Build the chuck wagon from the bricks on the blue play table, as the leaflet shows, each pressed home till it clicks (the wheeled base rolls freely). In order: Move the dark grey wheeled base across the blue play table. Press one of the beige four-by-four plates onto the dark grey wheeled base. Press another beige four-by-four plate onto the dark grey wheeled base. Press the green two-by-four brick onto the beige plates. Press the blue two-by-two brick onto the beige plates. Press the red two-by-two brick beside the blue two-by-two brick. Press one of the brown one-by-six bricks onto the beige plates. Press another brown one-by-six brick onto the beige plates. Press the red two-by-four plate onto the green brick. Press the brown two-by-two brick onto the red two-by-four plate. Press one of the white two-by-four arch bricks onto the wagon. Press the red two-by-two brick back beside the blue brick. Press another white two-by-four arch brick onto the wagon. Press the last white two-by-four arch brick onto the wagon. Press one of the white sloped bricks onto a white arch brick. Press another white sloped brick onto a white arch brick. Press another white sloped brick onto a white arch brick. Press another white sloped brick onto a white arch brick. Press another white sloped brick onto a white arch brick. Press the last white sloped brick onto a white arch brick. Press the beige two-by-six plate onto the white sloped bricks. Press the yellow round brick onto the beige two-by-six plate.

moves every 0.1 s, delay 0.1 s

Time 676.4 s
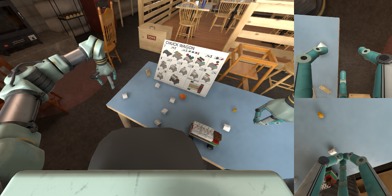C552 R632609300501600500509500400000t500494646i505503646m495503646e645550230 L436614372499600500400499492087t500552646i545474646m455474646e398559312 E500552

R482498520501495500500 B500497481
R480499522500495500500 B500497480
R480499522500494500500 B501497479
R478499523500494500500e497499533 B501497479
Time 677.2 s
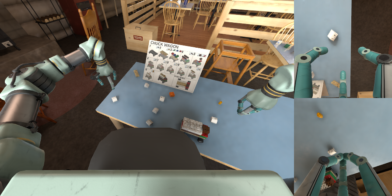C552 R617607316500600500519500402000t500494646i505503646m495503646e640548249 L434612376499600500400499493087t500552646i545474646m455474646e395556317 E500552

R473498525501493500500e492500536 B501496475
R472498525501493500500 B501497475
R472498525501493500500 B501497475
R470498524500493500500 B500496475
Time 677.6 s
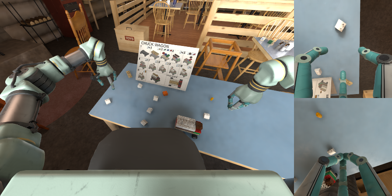C552 R615611323500600500527500404000t500494646i505503646m495503646e644552259 L439615373499600500400499492087t500552646i545474646m455474646e401560314 E500552

R471498523500493500500 B500496475
R471498522500493500500 B500497475
R470498521500494500500e485499534 B501497475
R470498521500494500500 Le502502502 B501497476
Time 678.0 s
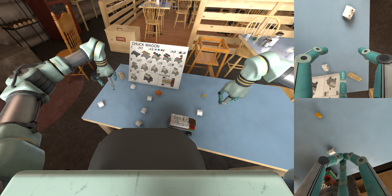C552 R604609328500600500533500406000t500494646i505503646m495503646e638551267 L438614373499600500400499493087t500552646i545474646m455474646e399558314 E500552

R470499520500494500500e484498532 B501497477
R471500518501494500500 B500497478
R472497517501494500500 B500497479
R473498516501494500500 B500497480
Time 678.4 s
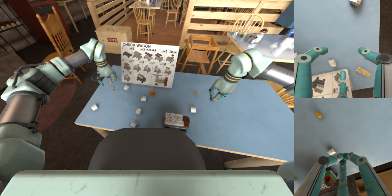C552 R594612335500600500539500408000t500494646i505503646m495503646e633554276 L437617372499600500400499493087t500552646i545474646m455474646e398561313 E500552

R474498515500495500500 B500497481
R475499514500495500500 B501497482
R477498513500495500500 B501498483
R478499512 B500498484
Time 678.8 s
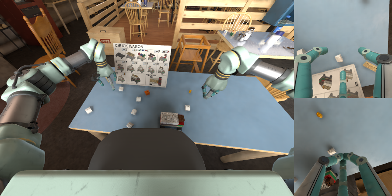C552 R588617343500600500546500411000t500494646i505503646m495503646e631559288 L438622374499600500400499492087t500552646i545474646m455474646e400566314 E500552

R480498510500496500500 B500498486
R482498507501497500500 B500498488
R484498507500497500500 B500499489
R486499506500497500500 B500499490
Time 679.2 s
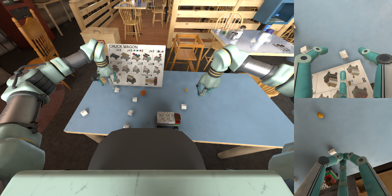C551 R580611347500600500551500414000t500494646i505503646m495503646e626553293 L437616372499600500400499491087t500552646i545474646m455474646e399560312 E500552

R488499505 B501499492
R491499503500498500500 B500499494
R494499502 B500499496
R496498501
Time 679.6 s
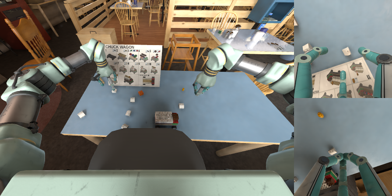C552 R578613346500600500552500414000t500494646i505503646m495503646e624555293 L439618372499600500400499493087t500552646i545474646m455474646e400562313 E500552

hold
hold
hold
hold
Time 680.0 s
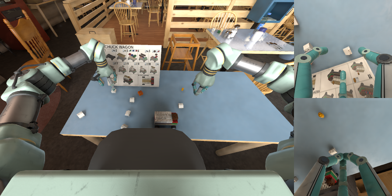C552 R577613347500600500552500415000t500494646i505503646m495503646e623555294 L438618372499600500400499492087t500552646i545474646m455474646e400562312 E500552

hold
Lt500501501i502499501m498499501
Lt500508502i507496502m493496502
Lt500518502i516491502m484491502
Lt500523501i520488500m480488500
Lt500518499i518489498m482489498
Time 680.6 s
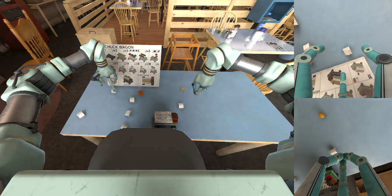C552 R577613347500600500552500415000t500494646i505503646m495503646e623555294 L438618372499600500400499492114t500566649i556468649m444468649e400562312 E500552

Lt500512498
Lm495497499
hold
Li501500500
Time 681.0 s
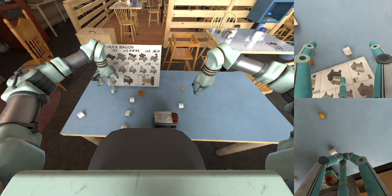C552 R577613347500600500552500415000t500494646i505503646m495503646e623555294 L438618372499600500400499492142t500582647i570459647m429459647e400562312 E500552

L499500499500501500500t500489500i494504500m507504500
L498503501500504500500t500487500i490506500m510506500
L497507502500508500500t500489499i490506499m509506499
L496511504500513500500t500493499i491505499m509505499
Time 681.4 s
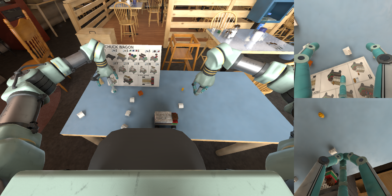C552 R577613347500600500552500415000t500494646i505503646m495503646e623555294 L438618372499600500400499495127t500571647i562464647m438464647e400562312 E500552

L496515506500518500500t500495500i490506500m510506500
L495518508500521500500t500495500i489506500m511506500
L495519509500523500500t500495500i489506500m511506500
L495520508500524500500t500493500i490506500m510506500
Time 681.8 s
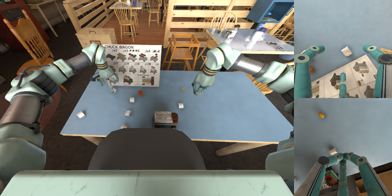C552 R577613347500600500552500415000t500494646i505503646m495503646e623555294 L437624374499600500401499513103t500563647i550471647m450471647e401564313 E500552

L495521507500525500500t500492500i489506500m510506500
L494522506501525500500t500492500i489506496m510506496
L495522505500522500500t500491500i490506492m510506493e508514503
L497521503500516500500t500491500i489507487m511506488
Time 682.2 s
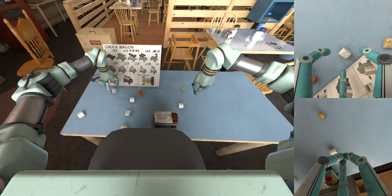C552 R577613347500600500552500415000t500494646i505503646m495503646e623555294 L435631377500600500408500539076t500554647i536479644m463478644e403566314 E500552

L499519502t500490498i490506490m511506490
L500514500t500488492i491505494m510506493
L500510499t500488489i491505498m509505497
Lt500488489i495503500m505503499
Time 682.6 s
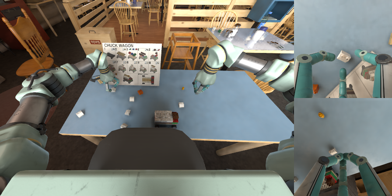C552 R575610348500600500552500415000t500494646i505503646m495503646e621553295 L433634379499600500413500549047t500539642i524486633m476486633e403567316 E500552

Lt500490493i496502500m504502500
Lt500492497
Lt500494499
Lt500495500
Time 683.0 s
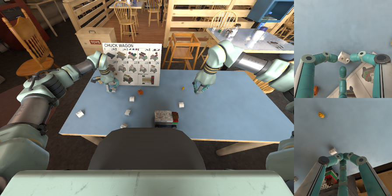C552 R575610348500600500552500415000t500494646i505503646m495503646e621553295 L433635379499600500413500549031t500527633i519489633m481489633e403568316 E500552

Lt500503501i498501499m502501499
L500500498t500491500i496503500m504503500
L499501498500501499500t500488500
L499502498i496502500m504502500
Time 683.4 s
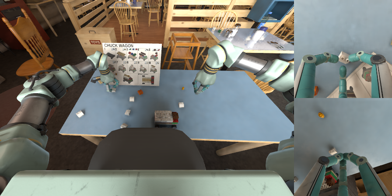C552 R575610348500600500552500415000t500494646i505503646m495503646e621553295 L433635379499600500413500549023t500521633i517490632m483490632e403568316 E500552

L498502498t500496499i496502500m504502500
L499502498501501500500t500501500i499500500m501500500
Lt500499498i497502498m503502498
Lt500499500i498501500m502501500
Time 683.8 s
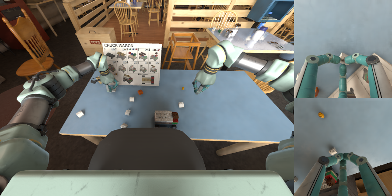C552 R575610348500600500552500415000t500494646i505503646m495503646e621553295 L432636379500600500413500550014t500514633i513492632m487492633e402569315 E500552

Lt500499499i498501499m502501499
Lt500498499i496502498m504502498
Lt500500501i500501500m500501500
Lt500499499i498501499m502501499
L499499499500497500500t500501501i501499502m499500502
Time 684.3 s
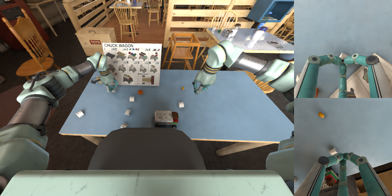C552 R575610348500600500552500415000t500494646i505503646m495503646e621553295 L432636379500600501413500550008t500512632i510494631m490494631e402569315 E500552

L500499500500491500500
L500499501500485500500
L500498502500481500500
L500498502500479500500
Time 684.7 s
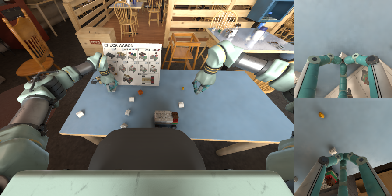C552 R575610348500600500552500415000t500494646i505503646m495503646e621553295 L432636379500600500409500541009t500513632i511493633m489494633e402569315 E500552

L499498502500478500500
L499499501500478500500
L499499501500479500500
L500499501500479500500
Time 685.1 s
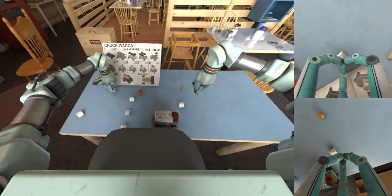C552 R575610348500600500552500415000t500494646i505503646m495503646e621553295 L432636380500600500402500519009t500513632i511493633m489494633e403570315 E500552

L500499501500479500500
L500499502500479500500
L500499502500478500500
L500499502500479500500
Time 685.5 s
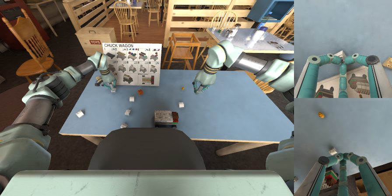C552 R575610348500600500552500415000t500494646i505503646m495503646e621553295 L432636381500600500400500496009t500513632i511493633m489494633e405571316 E500552

L500498501500478500500
L499498501500479500500
L500497501500478500500
L500498501500479500500
